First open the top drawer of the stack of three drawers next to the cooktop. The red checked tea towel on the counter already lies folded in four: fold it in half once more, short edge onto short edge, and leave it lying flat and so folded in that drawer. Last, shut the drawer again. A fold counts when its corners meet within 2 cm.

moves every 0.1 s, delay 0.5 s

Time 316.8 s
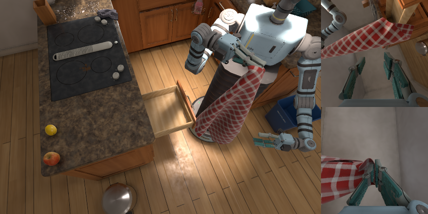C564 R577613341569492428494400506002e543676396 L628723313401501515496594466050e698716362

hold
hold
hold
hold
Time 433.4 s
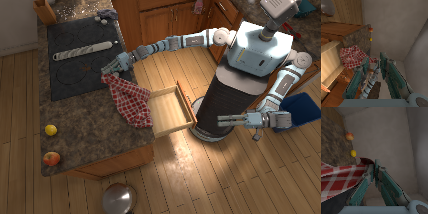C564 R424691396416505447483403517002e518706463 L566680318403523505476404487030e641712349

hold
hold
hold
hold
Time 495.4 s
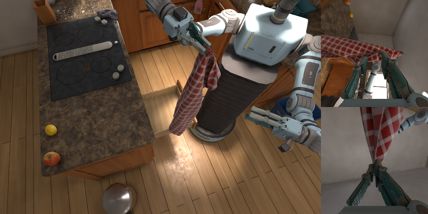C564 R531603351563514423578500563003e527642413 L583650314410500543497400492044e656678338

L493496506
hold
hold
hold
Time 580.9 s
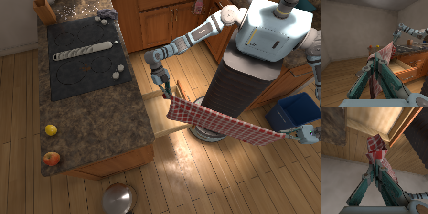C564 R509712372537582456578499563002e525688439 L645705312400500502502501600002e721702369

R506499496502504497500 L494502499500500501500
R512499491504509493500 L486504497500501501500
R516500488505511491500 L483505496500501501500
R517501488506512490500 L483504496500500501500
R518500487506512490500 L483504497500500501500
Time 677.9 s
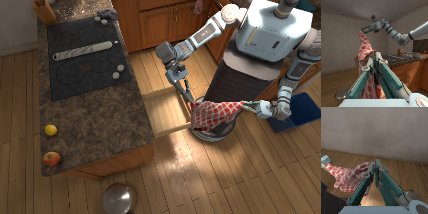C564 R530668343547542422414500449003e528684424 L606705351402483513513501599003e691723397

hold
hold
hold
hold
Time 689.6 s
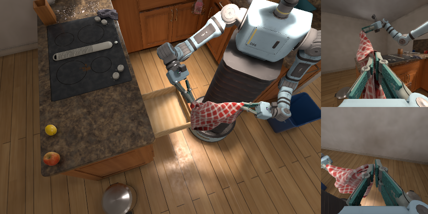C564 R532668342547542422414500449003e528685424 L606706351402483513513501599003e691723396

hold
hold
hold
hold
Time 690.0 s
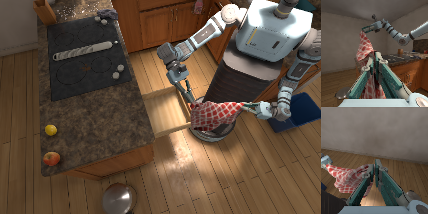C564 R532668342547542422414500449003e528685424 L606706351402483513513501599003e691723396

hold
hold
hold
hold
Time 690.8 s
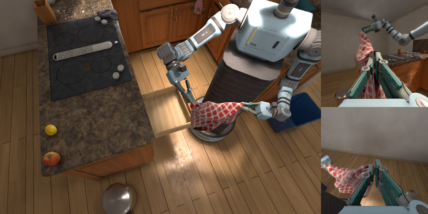C564 R532668342547542422414500449003e528685424 L606706351402483513513501599003e691723396

hold
hold
hold
R496503500500500504500 L492505500500499500500
R492507501501499509500 L484510499500498500500
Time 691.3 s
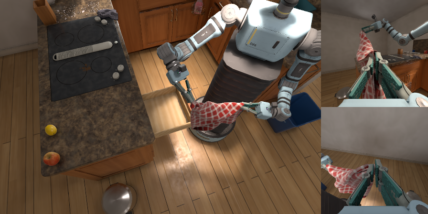C564 R532668342547542422414500449003e528685424 L606706351402483513513501599003e691723396

R489510501501499512500 L480513498500498500500
R487511501501499513500 L480514498500497499500
R487511500501499514500 L481514497
R487511500501499515500 L482514497500498499500
R487511501501499515500 L482513498500498499500
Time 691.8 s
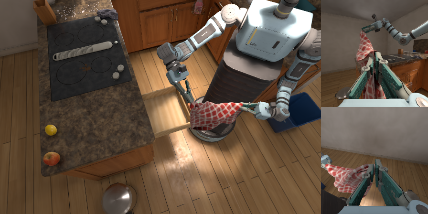C564 R531669342545544422414497448003e528685424 L604707350402482512512501599003e690723397

R487511502501498514500 L482512499500497499500
R486511502501498515500 L482513499500497499500
R486512501501499515500 L483513499500497499500
R488511500501499514500 L485512498
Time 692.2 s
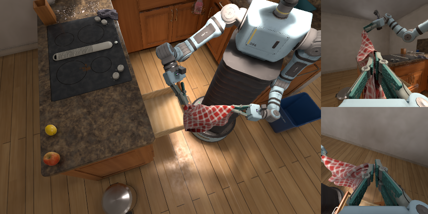C564 R525674343537553424418481447003e528684423 L595713349402482510510501600003e680724398

R490510500502499514500 L489509498500498499500
R492508499502498514500 L494506499
R494506499503497514500 L497503499
R494504499503497514500 L498501499
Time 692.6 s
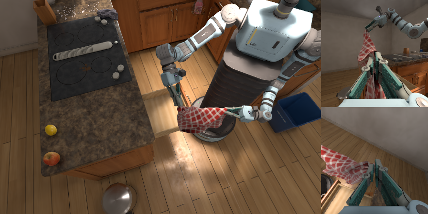C564 R519679343527561425425464444003e528684423 L588719349402482506506501600003e673723399

R494504499503497514500 L498501500
R494505499504497514500 L498501500500499500500
R495505499504497514500 L499501499
R495505499503496514500 L499501499
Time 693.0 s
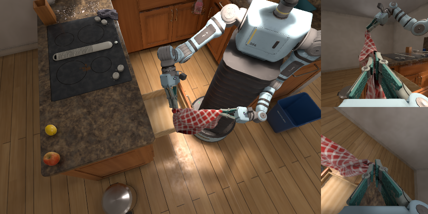C564 R515684343516567427435452441003e530685422 L583722348402482504504501600003e669723399

R495505499503497513500 L499501499
R495505499503497514500 L498501500
R495504499503497514500 L498501500500499500500
R496504499504497514500 L498502500
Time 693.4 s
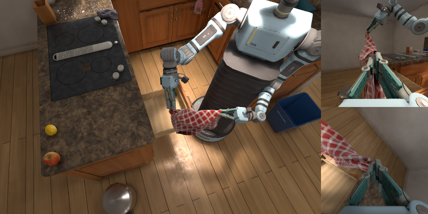C564 R512686342506573432449443435003e531685419 L582723348402483503503501600003e668722399

R496503499505497513500 L498502499
R498503499505497513500 L499501499
R499502500506498513500 L499501499500499499500
R499502500507499513500 L499502500
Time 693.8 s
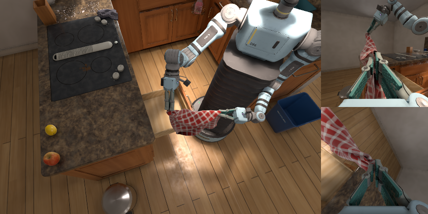C564 R510688342494575435465437431003e534687416 L582723348402482503503501600003e667722398

R499501499508498513500 L499501500
R499501500507498512500 L499501500
R499500500507499512500 L498501500
R499500500507499513500 L498501500
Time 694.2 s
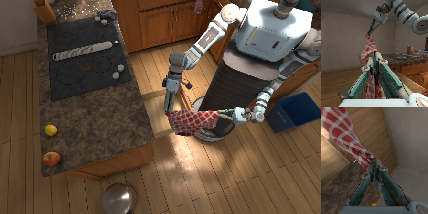C564 R509690342482578439481437425003e538688413 L581724347402483502502501600003e666722398

R500500499507498513500 L498501500500499500500
R500501499507498513500 L499502500
R500501499507499512500 L499502500
R500501499508499512500 L499501499
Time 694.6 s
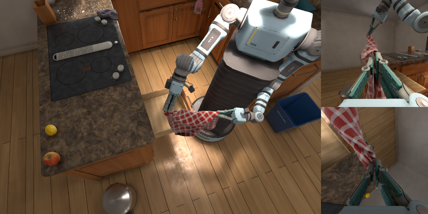C564 R508691342470579447494443418003e543689408 L580725347401483502502501600003e666722398

R500500499509500512500 L499501499
R500500499509500512500 L499501500500499500500
R501500499509500511500 L498501500
R501501499509500512500
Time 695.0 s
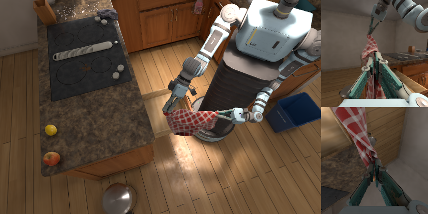C564 R507691341457577454506451413003e550691403 L579725347401483501501501600003e665722398

R501500499509500512500 L499501499
R501500498509500512500 L499501499
R501500498509500512500 L498501499500499500500
R501500499509500512500 L498501500
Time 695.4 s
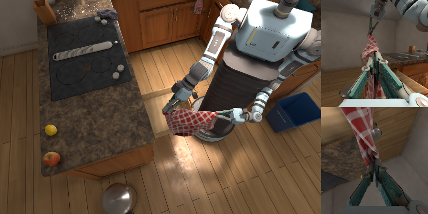C564 R507691341444574463514465408003e557692399 L578726347401483500500500600003e665722398

R501501500509501511500 L499501500
R501501500507501509500 L498501500
R501501499505500507500
R500500499503500505500 L499501500
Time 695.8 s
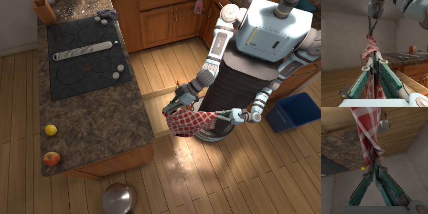C564 R507691340432568473519480404003e565692396 L578726347401483500500501600003e664722398

R500500500501500502500
hold
hold
hold
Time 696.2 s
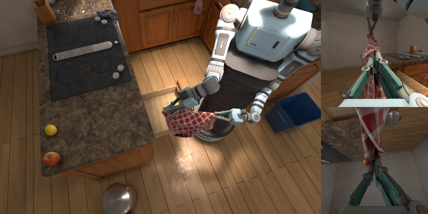C564 R508692340423560481520494402003e571693394 L577727346402483499499501600003e663721397

hold
R500499501 L500499501
R500499503 L500499503
R500499503
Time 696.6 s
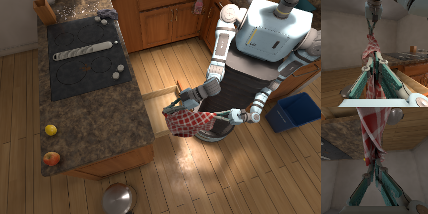C564 R508692340421559482520497402003e573693394 L577727346401483499499501600003e663721397

hold
hold
hold
hold
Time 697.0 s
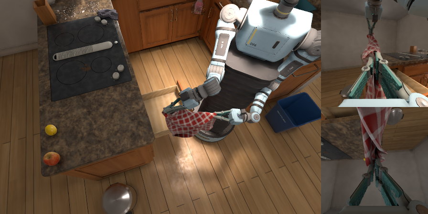C564 R508692340421559482520497402003e573694394 L577727347401483499499501600003e663721397

hold
hold
hold
hold
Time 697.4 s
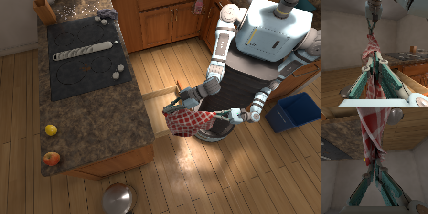C564 R507692341421559482520497402003e573694394 L576727347401483499499501600003e663721398

hold
hold
hold
hold
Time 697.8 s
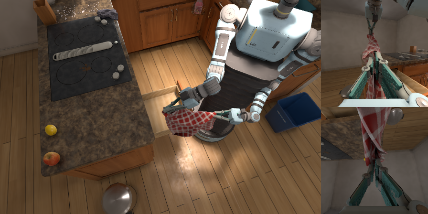C564 R507692341421559482520497402003e573694394 L577727347401483499499501600003e663721398

hold
hold
hold
hold
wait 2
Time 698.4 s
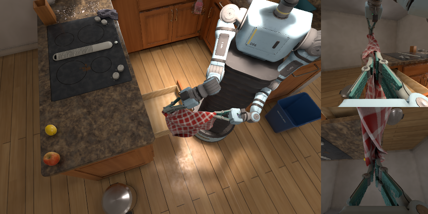C564 R507692341421559482520497402003e573694394 L577727347401483499499501600003e663721398

hold
hold
hold
R501500504495501497500 L502494498
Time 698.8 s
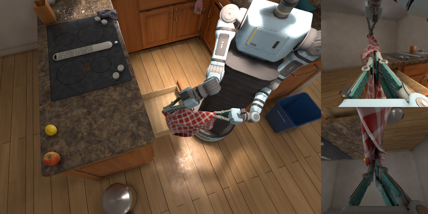C564 R507692341421559482520497402003e573694394 L577727347401483499499501600003e663721398

R502500507489501494500 L504489494500501499500
R502501509486502492500 L504487492500501498500
R501501511484503491500 L504486492500501499500
R501501511484503490500 L504487492500501499500
R501501510484503490500 L504488492500501499500
R502501510484503490500 L504488493500501499500
R502501510484503491500 L505488493500501499500
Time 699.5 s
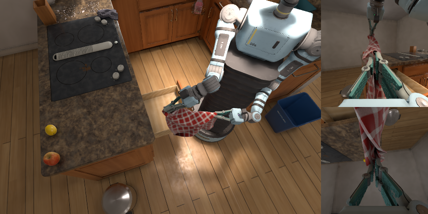C564 R508692342424560478519489403003e572695396 L577725346401484500500500600003e664721397

R502501510483503491500 L506488493500501499500
R502501510483503490500 L505487493499501499500
R502501510484502490500 L504487493499501499500
R502501509484502490500 L504487492500501499500
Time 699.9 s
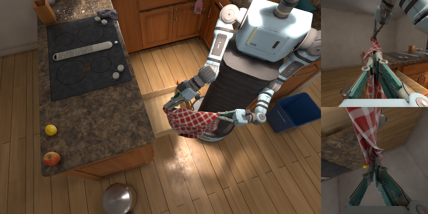C564 R509692346431564466513464408003e567700401 L579719342401486502502500600003e665721394

R503502508483502490500 L504487492500501498500
R504504508483502489500 L504486492
R507508509486502487500 L504487493500501499500
R511512510488502486500 L503487493
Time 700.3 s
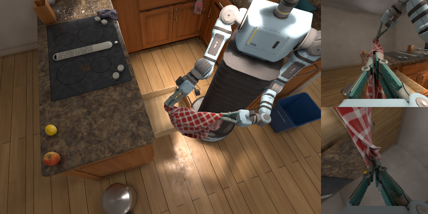C564 R510692350437562453503442419003e561704409 L581714339401489504504501600003e666721391

R513515508489502485500 L502486493500501499500
R514517506489501484500 L501486492
R514518505489501484500 L501486492500501499500
R514518506489501484500 L501486493
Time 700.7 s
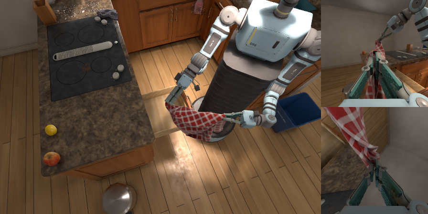C564 R511693353444558440491424435003e554708421 L583709336401491506506501600003e667720387

R515517506489501484500 L501486493500500499500
R515517506489501484500 L501487493500500499500
R516517506489501484500 L501487493500501499500
R516517507489501484500 L500487493
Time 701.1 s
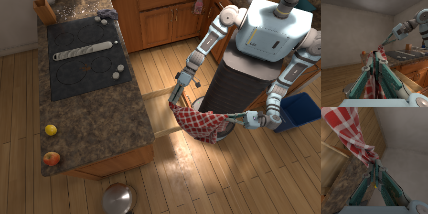C564 R516699357454558432473418449003e551712434 L584703333401493507507501600003e668719382

R516517507488501484500 L500486493499501499500
R516517507488501484500 L501486493
R515516506489501485500 L501487493500500499500
R516517504489501484500 L501486493500500499500
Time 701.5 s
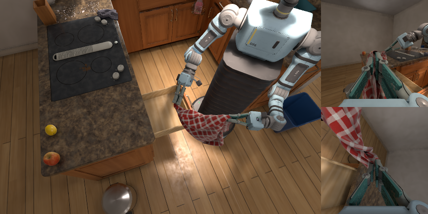C564 R522706359465555424453420463003e549714448 L584697329400495509509500600003e667717377

R516516501491501483500 L500485493500501499500
R517515498493500482500 L500485493
R516514496495500482500 L501487493500501499500
R516513494495499481500 L501487493
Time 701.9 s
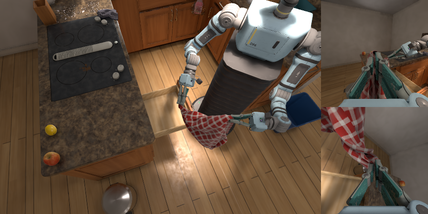C564 R529713361475548416435427477003e551714462 L584692326401497510510501599003e667715372

R517513493495499481500 L501486493500501499500
R516513493495499481500 L500486494
R517513494496499481500 L500486496500500499500
R516512495496499482500 L499486496500500498500
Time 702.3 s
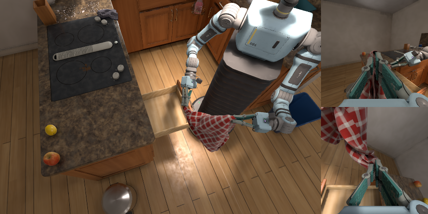C564 R536720362485541410419443488003e556715470 L584686323401498512512501599003e666712367

R516513494495499482500 L499485497499500498500
R516513494495499481500 L499485498499500498500
R517513494495499481500 L499485498500500498500
R517512495496499482500 L498485498500500498500
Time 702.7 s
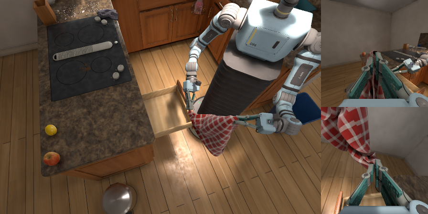C564 R542726359496537407406466491003e562718469 L584680320401500513513500599003e665708362

R515511495496499484500 L499484498499500498500
R511509496497499487500 L499486498
R506505497498499492500 L499491498500500499500
hold
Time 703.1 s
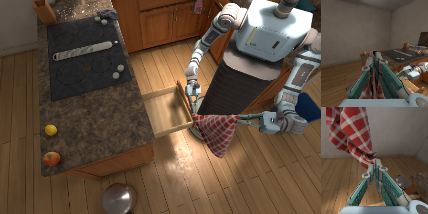C564 R549731356505530405401492492003e568720467 L584674319401503513513501599003e664705358

hold
R501500501
L501499501
hold
